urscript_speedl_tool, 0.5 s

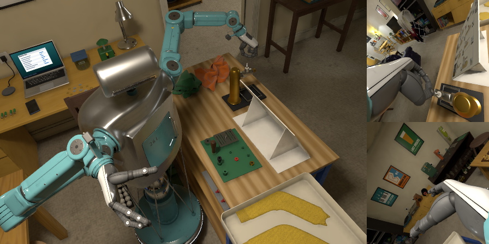R -145 581 318, 99 0 -16, -15 29 -94, 96, tips 15 -12 123, 21 106 124, 4 106 125. L 237 915 1266, -9 100 0, -95 -8 29, 0, tips 18 -40 106, 19 -51 108, 7 -44 67. Base. Camera 1223, -8 73 68, 99 11 0

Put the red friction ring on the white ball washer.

speedl(in_tool([0.000, 0.000, 0.000, 0.00, 0.00, 0.00]), a=5) # right
rq_move(0) # right
set_thumb([0.000, 0.000, 0.000]) # right
set_index([0.000, 0.000, 0.000]) # right
set_middle([0.000, 0.000, 0.000]) # right
speedl(in_tool([-0.039, -0.001, 0.079, 0.04, 0.00, -0.03]), a=5) # left
rq_move(255) # left
set_thumb([0.000, 0.000, 0.000]) # left
set_index([0.000, 0.000, 0.000]) # left
set_middle([0.000, -0.002, -0.007]) # left
set_base([0.000, 0.000, 0.000])
